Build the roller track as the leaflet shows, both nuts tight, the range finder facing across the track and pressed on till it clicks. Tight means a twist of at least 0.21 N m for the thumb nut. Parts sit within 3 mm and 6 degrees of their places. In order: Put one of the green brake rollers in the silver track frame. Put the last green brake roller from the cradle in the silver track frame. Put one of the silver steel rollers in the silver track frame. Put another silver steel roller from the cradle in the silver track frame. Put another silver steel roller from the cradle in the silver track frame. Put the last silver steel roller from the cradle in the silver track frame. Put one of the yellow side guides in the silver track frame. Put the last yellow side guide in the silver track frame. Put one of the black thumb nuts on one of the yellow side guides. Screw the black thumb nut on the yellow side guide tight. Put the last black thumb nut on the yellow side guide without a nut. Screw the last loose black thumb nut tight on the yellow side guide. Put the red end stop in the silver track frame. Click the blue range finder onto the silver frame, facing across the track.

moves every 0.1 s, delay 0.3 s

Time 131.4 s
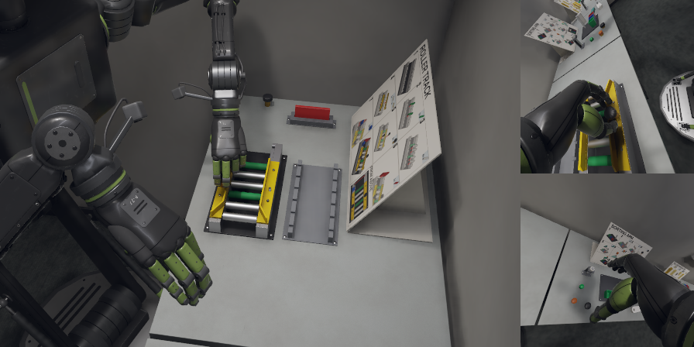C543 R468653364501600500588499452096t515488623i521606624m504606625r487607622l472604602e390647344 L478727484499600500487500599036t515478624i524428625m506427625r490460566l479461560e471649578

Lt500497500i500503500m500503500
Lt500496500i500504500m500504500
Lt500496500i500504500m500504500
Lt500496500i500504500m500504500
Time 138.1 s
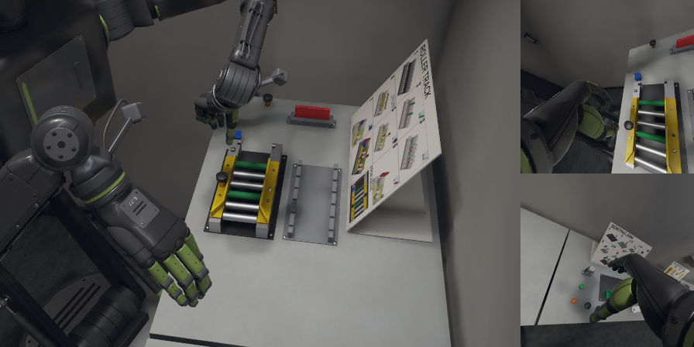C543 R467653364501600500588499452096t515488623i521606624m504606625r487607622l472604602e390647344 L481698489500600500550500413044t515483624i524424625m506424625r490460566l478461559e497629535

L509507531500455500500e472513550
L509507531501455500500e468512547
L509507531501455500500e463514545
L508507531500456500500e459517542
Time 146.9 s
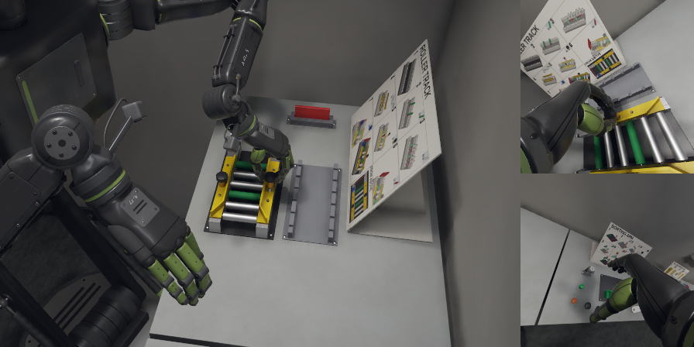C543 R467653364501600500588499452096t515488623i521606624m504606625r487607622l472604602e390647344 L507723480500600500400500498021t515473624i524437626m506437625r490458557l478458552e493647550

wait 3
L499499501
hold
Lt502491498m500504498
hold
hold
L500500500
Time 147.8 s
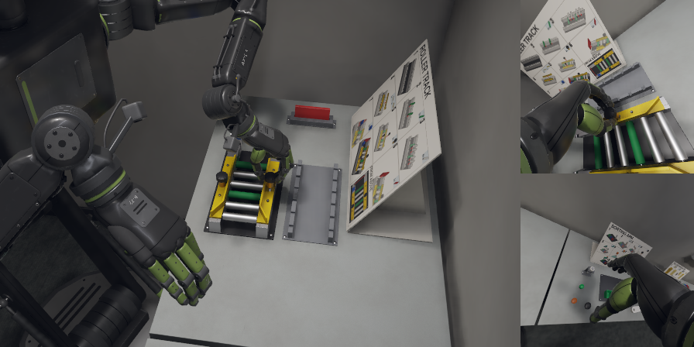C543 R467653364501600500588499452096t515488623i521606624m504606625r487607622l472604602e390647344 L507724480500600500400500498021t515473624i524437626m506437625r490458557l478458552e493647550

L500501499501500501500
L499503499
L499503500500500500500
L499503501
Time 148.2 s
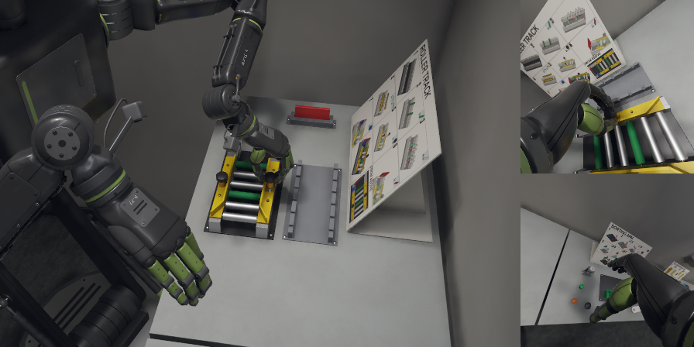C543 R467653364501600500588499452096t515488623i521606624m504606625r487607622l472604602e390647344 L507724480500600500400500498021t516473625i524437626m506437625r490458557l478458552e493647550

L499502501
L499501501
hold
L499500500
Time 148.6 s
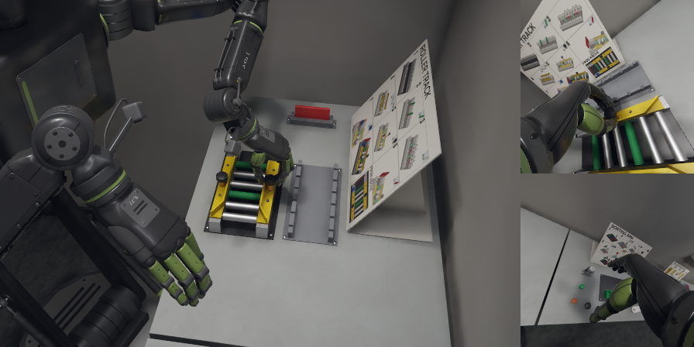C543 R468653364501600500588499452096t515488623i521606624m504606625r487607622l472604602e390647344 L507725480499600501400499498021t516473625i524437626m506437625r490458557l478458552e494648549

hold
hold
hold
L499499500500514500500t500487497i499507498m500505498
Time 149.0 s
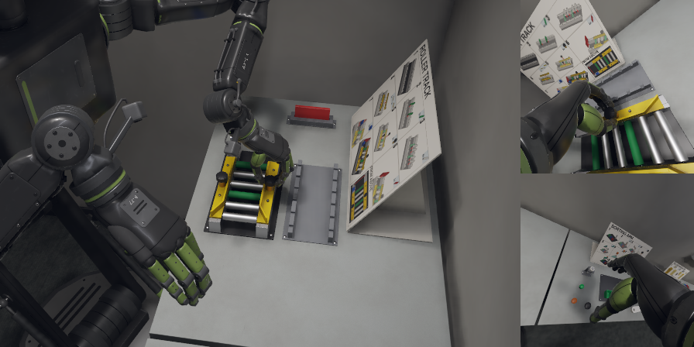C543 R467653364501600500588499452096t515488623i521606624m504606625r487607622l472604602e390647344 L507726480499600501400499498021t516473625i524437626m506437625r490458557l478458552e494648549

L499499500499530500500t500484496i499508498m500506498r500499499e488492525
L499499500499543500500l500500499
L499500500499549500500t501484496m500506498
L499500500499547500500r500499499e484488526
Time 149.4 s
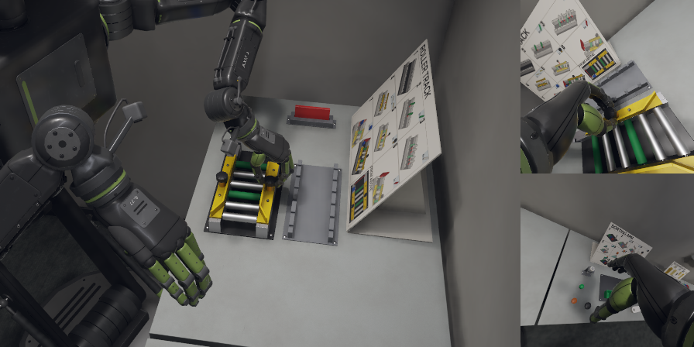C543 R468653364501600500588499452096t515488623i521606624m504606625r487607622l472604602e390647344 L507726480499600501401499513020t516473625i524438626m506437625r490458557l478458552e493648551

L498500500499543501500
L498500500499537501500e497481502
L498500500499528500500
L498500500499520500500
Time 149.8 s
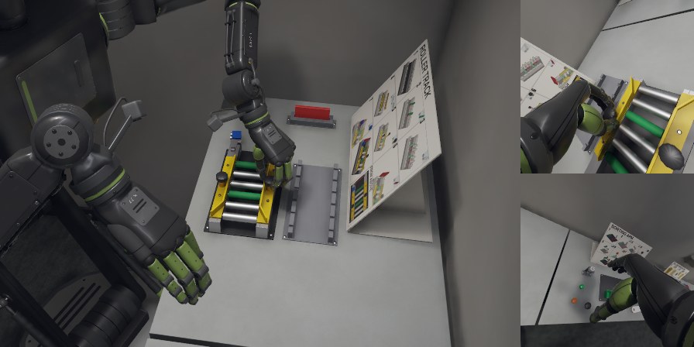C543 R467653365501600500588499452096t515488623i521606624m504606625r487607622l472604602e390647344 L506726480500600501432499573020t516472625i524438626m506437625r490457556l478458551e485643564

L498500500500517500500e507484487
L498500500500516500500
L498500500500516500500e504496493
L499500500500517500500e502507498
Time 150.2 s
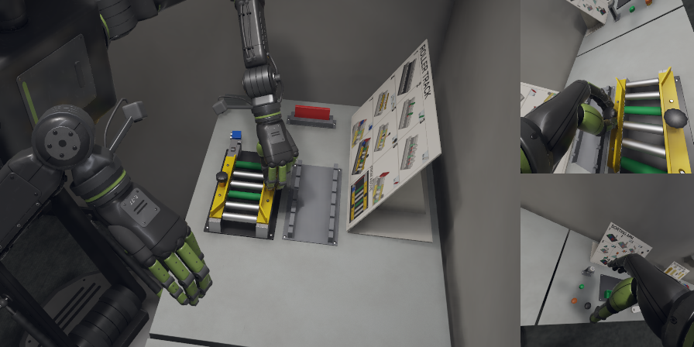C543 R468653364501600500588499452096t515488623i521606624m504606625r487607622l472604602e390648344 L506726480500600500465500594020t516472625i524438626m506437625r490457556l478458551e485635564

L498500500500520500500
L498500500500524500500e499527505
L498500500500527500500
Re500500500 L498499500500528501500e503522496
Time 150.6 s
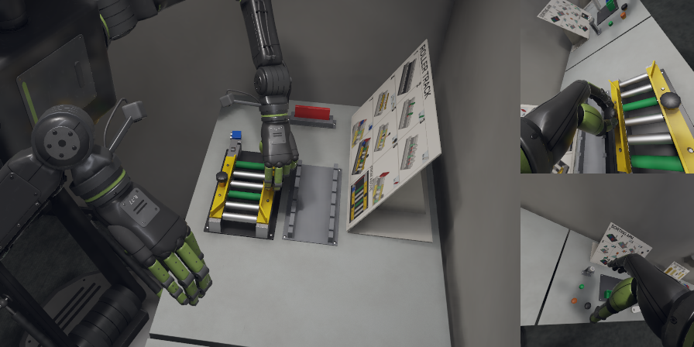C543 R467653364501600500588499452096t515488623i521606624m504606625r487607622l472604602e390647344 L507726480500600500489500599020t517472625i524438626m506438625r490457556l478458551e486633561

L498500500500535501500
L498500501499546500500
L498500501499553500500
L498500501500555500500
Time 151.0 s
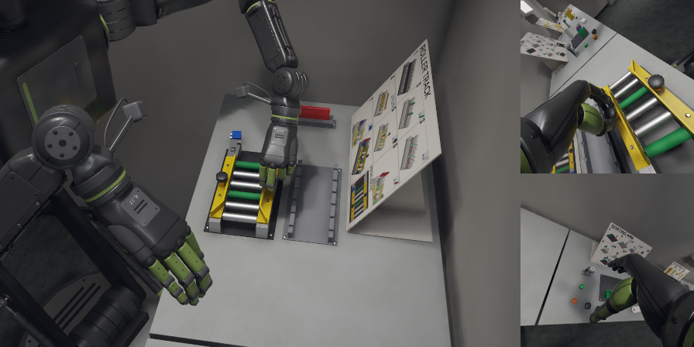C543 R468653365501600500588499452096t515488623i521606624m504606625r487607622l472604602e390648344 L506727480500600501529499596020t517472625i524438626m506438625r490457556l478458551e487643562

L498500501500554500500e518505455
L498500501500554500500
L498500501501555500500t499484496i498509497e513501453
L499500502501555500500
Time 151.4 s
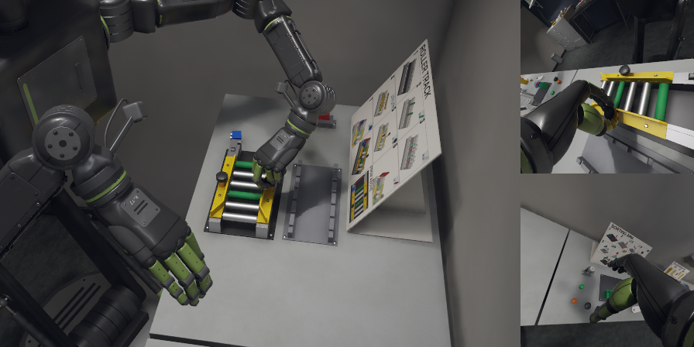C543 R468653364501600500588499452096t515488623i521606624m504606625r487607622l472604602e390647344 L506727480500600500588500548020t517472625i524438626m506438625r490457556l478458551e494648549

L499500502501549500500e506499465
L499500502500540500500
L499500501500526499500
L499500501501511499500
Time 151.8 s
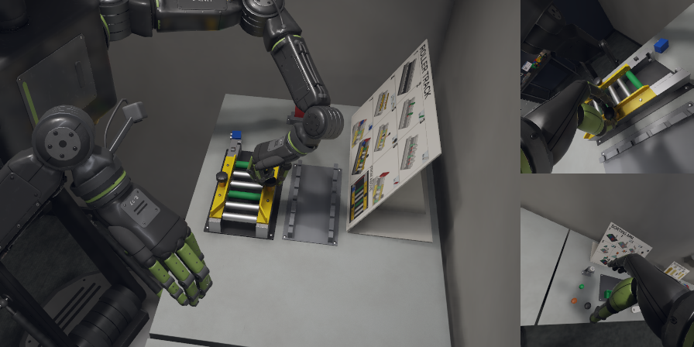C543 R468653364501600500588499452096t515488623i521606624m504606625r487607622l472604602e390647344 L506727480499600499596501470020t516473625i524438626m506438625r490457556l478458551e499649531

hold
hold
Lt500486496i499507498m500505498
L499500501500497500500t500493498i499503499m500502499
